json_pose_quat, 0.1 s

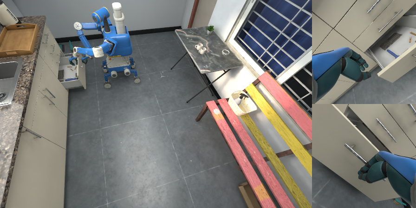R 475 -1 187, 15 0 -99, 99 -1 15, 0, tips 14 40 124, 22 48 125, 4 48 124. L 517 278 424, 0 0 -100, -100 1 0, 15, tips 15 -32 124, 21 -62 125, 4 -62 126. Base. Camera 9 1825 1683, -20 -50 -84, -96 28 6
{"right": {"position": [0.475, -0.001, 0.187], "rotation": [0.054, 0.707, 0.703, 0.055], "gripper": 0.000, "thumb": [0.014, 0.040, 0.124], "index": [0.022, 0.048, 0.125], "middle": [0.004, 0.048, 0.124]}, "left": {"position": [0.517, 0.278, 0.424], "rotation": [0.001, -0.704, 0.710, 0.000], "gripper": 0.015, "thumb": [0.015, -0.032, 0.124], "index": [0.021, -0.062, 0.125], "middle": [0.004, -0.062, 0.126]}, "base": [0.000, 0.000, 0.000]}

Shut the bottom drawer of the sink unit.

{"right": {"position": [0.516, -0.003, 0.186], "rotation": [0.076, 0.705, 0.701, 0.073], "thumb": [0.014, 0.044, 0.123], "index": [0.022, 0.050, 0.125], "middle": [0.004, 0.052, 0.124]}, "left": {"position": [0.518, 0.278, 0.424], "rotation": [0.001, -0.704, 0.710, 0.001], "middle": [0.004, -0.062, 0.125]}}
